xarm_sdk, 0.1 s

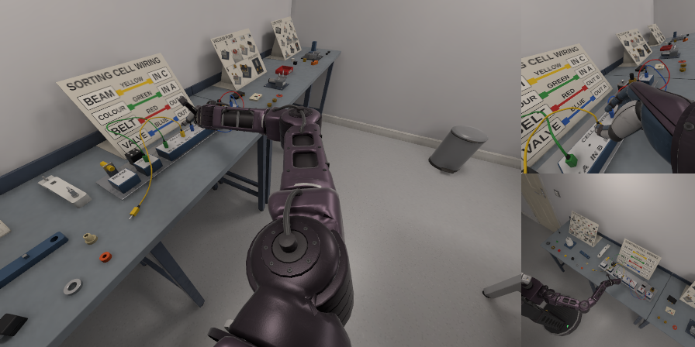R 569 -572 137, 82 13 -55, 19 -98 5, 15, tips 13 20 104, 13 59 105, 6 36 62, -8 34 54, -18 33 49. Base. Head -68 44. Camera 80 -80 493, 27 -66 -70, -93 -38 0
arm.set_servo_cartesian([569.3, -571.7, 136.9, 174.6, -56.2, 15.7])
arm.set_gripper_position(159)
arm.move_thumb(13.1, 20.0, 104.2)
arm.move_index(12.8, 59.2, 105.1)
arm.move_middle(5.5, 36.2, 61.7)
arm.move_ring(-8.3, 33.7, 54.3)
arm.move_little(-18.3, 33.2, 49.3)
base.move(0.0, 0.0, 0.0)
head.move(-68.0, 44.0)

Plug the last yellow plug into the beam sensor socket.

arm.set_servo_cartesian([562.6, -531.4, 180.0, 175.5, -54.7, 24.4])
arm.set_gripper_position(158)
arm.move_thumb(13.3, 19.7, 104.2)
arm.move_index(12.3, 59.7, 104.6)
arm.move_middle(5.5, 36.4, 61.6)
arm.move_ring(-8.3, 33.8, 55.8)
arm.move_little(-18.1, 33.2, 49.4)
